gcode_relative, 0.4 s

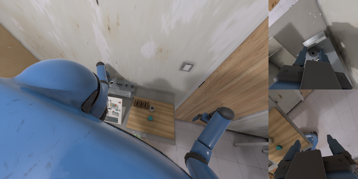R 547 -251 216, 0 0 -100, 0 -100 0, 94. L 415 700 154, 0 0 -100, 95 -30 0, 45. Base. Head 38 55. Camera 87 45 936, 45 35 -82, 62 -79 0

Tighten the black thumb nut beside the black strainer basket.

T2 G91 G1 X0.4 Y0.0 Z0.2 A0.0 B0.1 C10.3 S45.3
